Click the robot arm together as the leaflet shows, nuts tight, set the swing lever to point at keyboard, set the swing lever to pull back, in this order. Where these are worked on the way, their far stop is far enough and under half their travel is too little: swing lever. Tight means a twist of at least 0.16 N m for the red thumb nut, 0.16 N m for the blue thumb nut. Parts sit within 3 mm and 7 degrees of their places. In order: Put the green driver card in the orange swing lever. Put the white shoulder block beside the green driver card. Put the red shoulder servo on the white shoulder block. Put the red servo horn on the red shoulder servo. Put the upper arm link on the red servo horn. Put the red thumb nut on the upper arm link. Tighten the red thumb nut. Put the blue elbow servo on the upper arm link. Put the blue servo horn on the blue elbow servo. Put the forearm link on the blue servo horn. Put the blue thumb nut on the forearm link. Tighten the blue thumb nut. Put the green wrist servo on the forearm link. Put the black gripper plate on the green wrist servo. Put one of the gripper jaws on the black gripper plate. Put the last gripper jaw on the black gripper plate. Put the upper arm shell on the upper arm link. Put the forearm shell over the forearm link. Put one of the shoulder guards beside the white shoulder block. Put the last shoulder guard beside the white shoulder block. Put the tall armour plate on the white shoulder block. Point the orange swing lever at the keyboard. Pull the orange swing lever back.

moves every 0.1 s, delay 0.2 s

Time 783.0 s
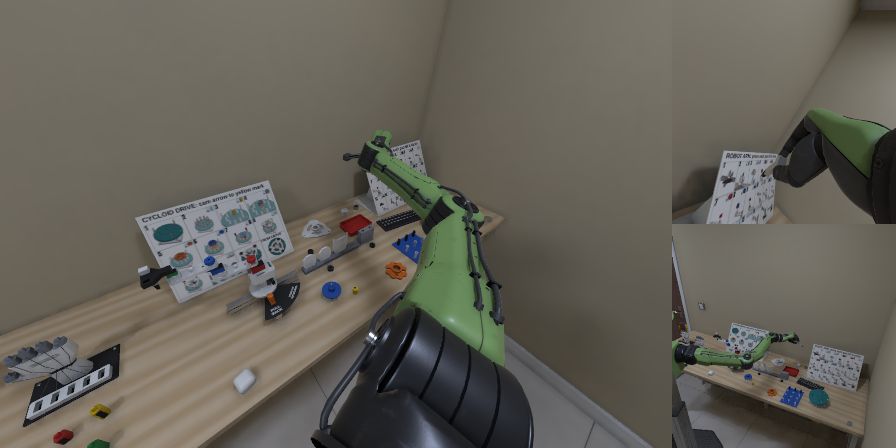C538 R536572453520567571519426564006t515532624i516560626m507545563r490542556e561567340 E445538

R460495491502483492500
R466499490501486493500
R474501491501490495500
R479501492500491496500e502477500
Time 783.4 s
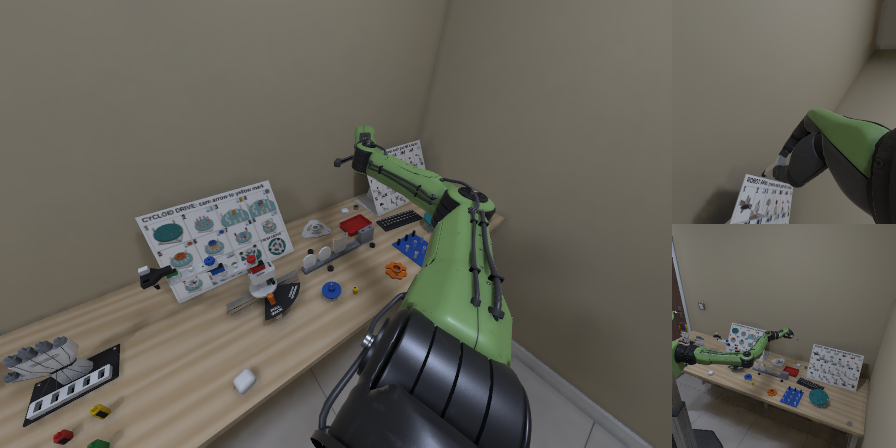C538 R519569450511562578495422563006t515532624i516560626m507545563r490542556e563562339 E445538

R483502494500493497500e500463501
R489501496500496498500e498472501
R495503498e499492501
Re501499500
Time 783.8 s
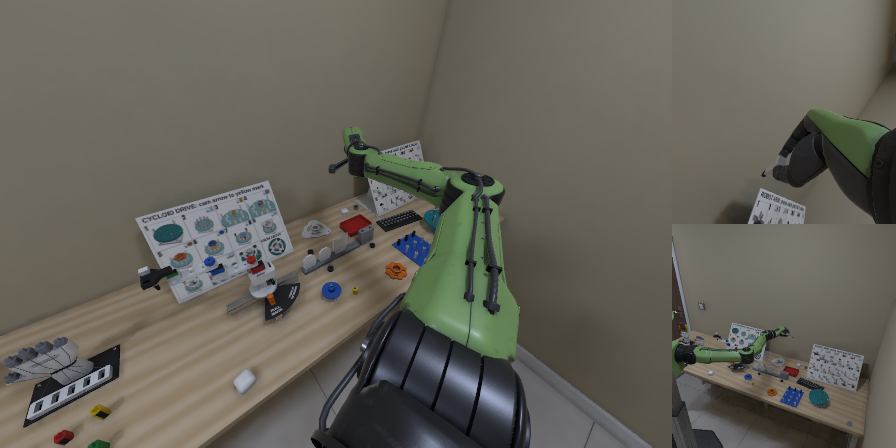C538 R511569447506561579483423561006t515532624i516560626m507545563r490542556e563552339 E445538

hold
hold
hold
R500497500e500497500
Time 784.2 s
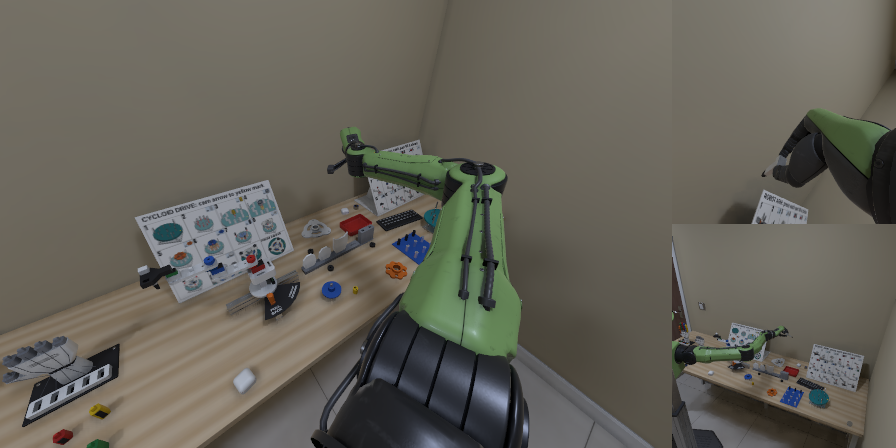C538 R511569447505561579483423561006t515532624i516560626m507545563r490542556e562551339 E445538

R500492500e500492500
R500485500e500486500
R499478499e501483500
R499473499e501480500
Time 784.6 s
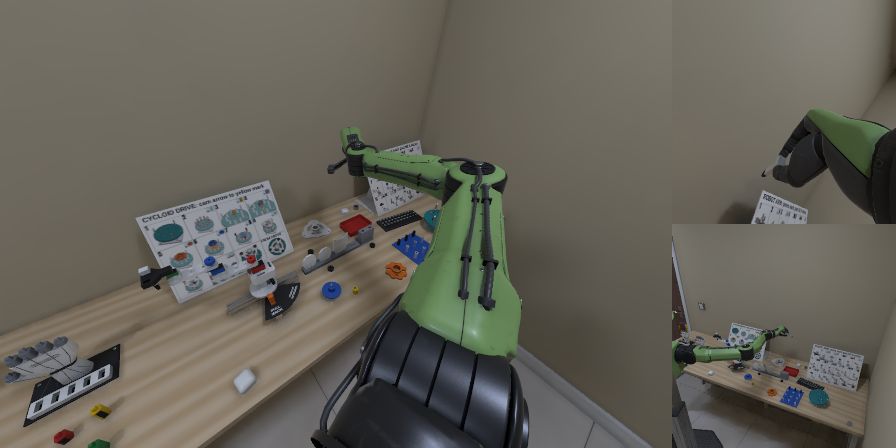C538 R511569447506561579483423561006t515532624i516560626m507545563r490542556e563550339 E445538

R500472499e500478500
R500474500e500477500
R500475500e500476500
R500476500e500476500
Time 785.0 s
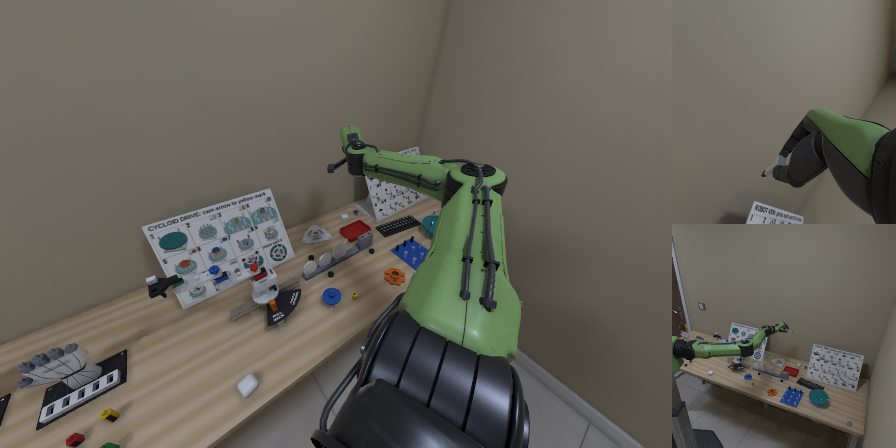C538 R511568447505561579483422561006t515532624i516560626m507545563r490542556e563551339 E445538

R500475500e500476500
R499476499e500477500
R499475499e500477500
R500476500e500477500
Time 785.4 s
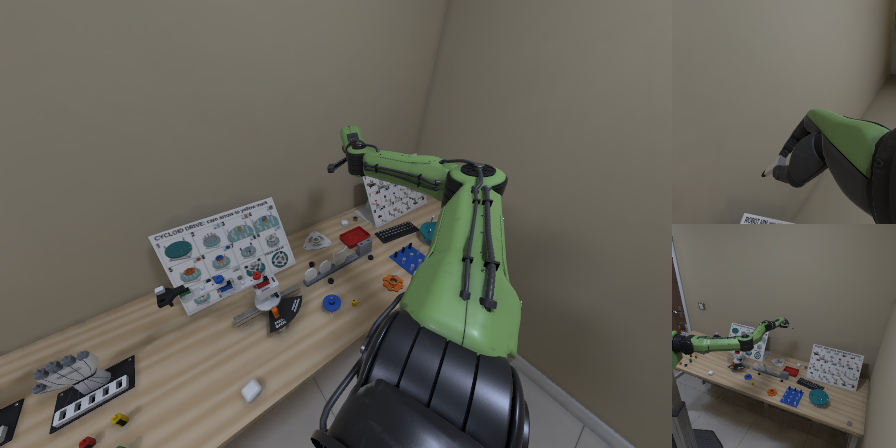C538 R511568447505561579483422561006t515532624i516560626m507545563r490542556e563551339 E445538

R500476500e500476500
R500475500e500476500
R499476500e500476500
R500478500e500476500
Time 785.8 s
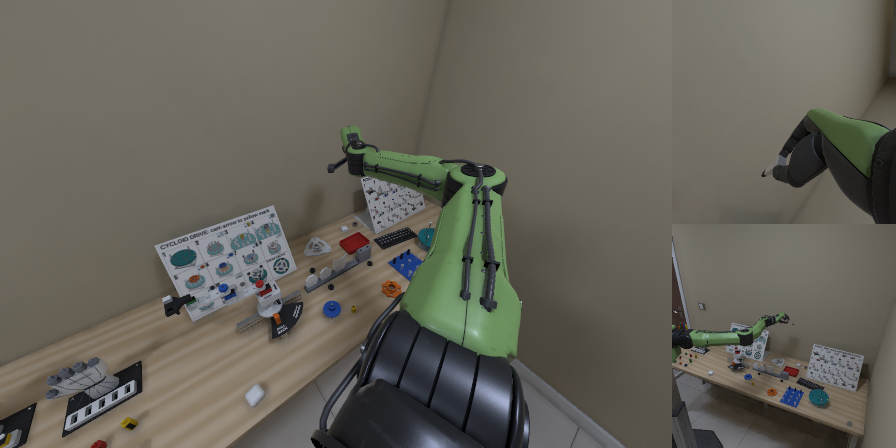C538 R511568447505561579483422561006t515532624i516560626m507545563r490542556e563551339 E445538

R500483499499500500500e500476500
R500489500e500484500
R499495500
hold
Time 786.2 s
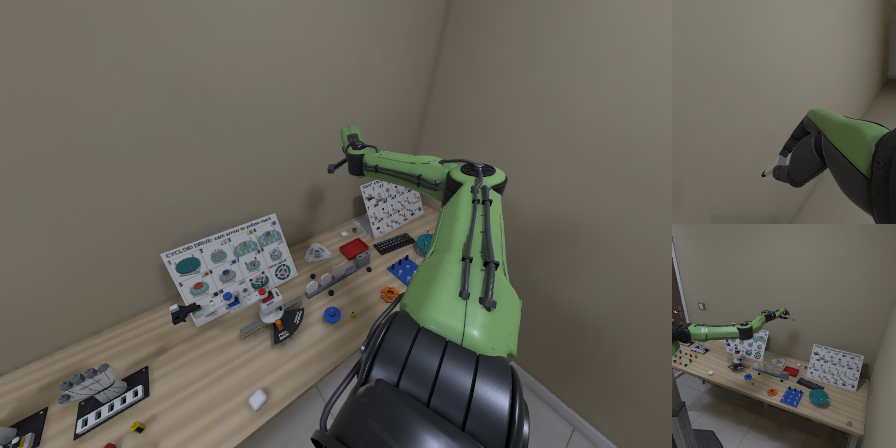C538 R511570447505562579483423561006t515532624i516560626m507545563r490542556e563551339 E445538

hold
hold
R500499499
B500500501
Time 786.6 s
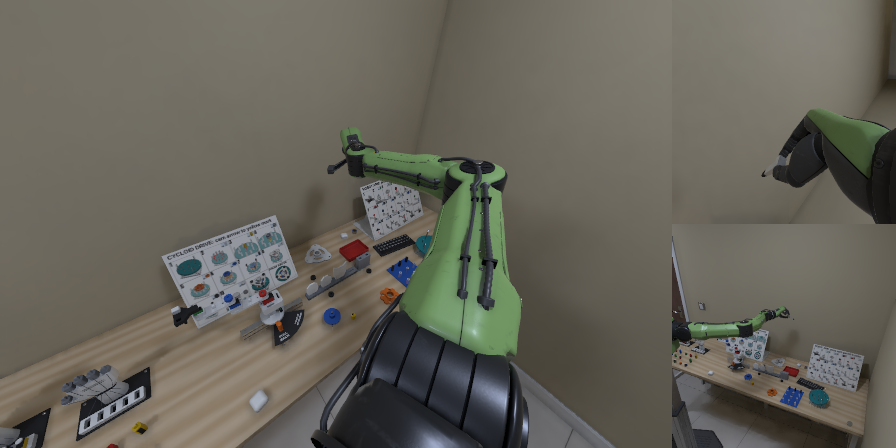C538 R511570447505561579483423561006t515532624i516560626m507545563r490542556e562551339 E445538

B497500509
B491500522
R499500499 B485500538
R499499498 B480499551
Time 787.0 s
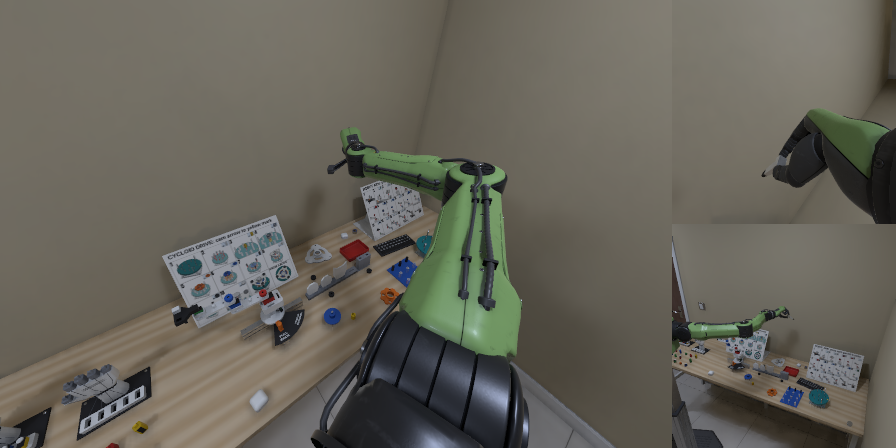C538 R511570447505561579483423561006t515532624i516560626m507545563r490542556e562551339 E445538

R498498498 B476499562
B473498569
B471498573
R499500500 B471498575
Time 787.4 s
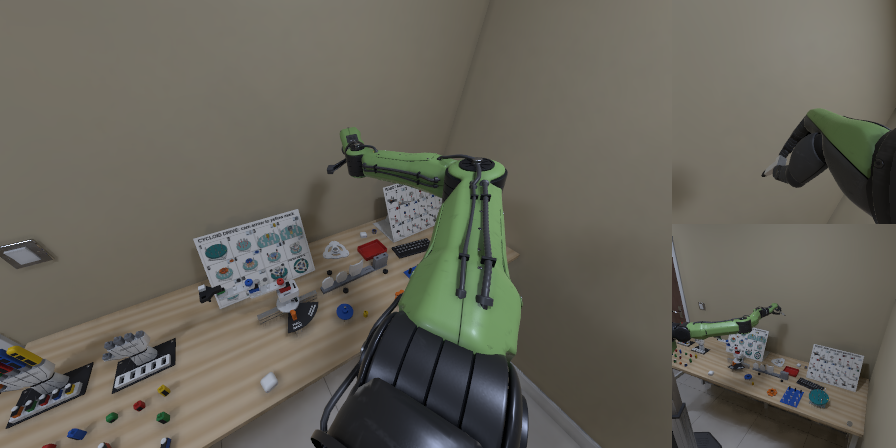C538 R510569447505561579483423561006t515532624i516560626m507545563r490542556e560548340 E445538

B471498573
R500499499 B473498569
B476499560
R501500500 B481499549
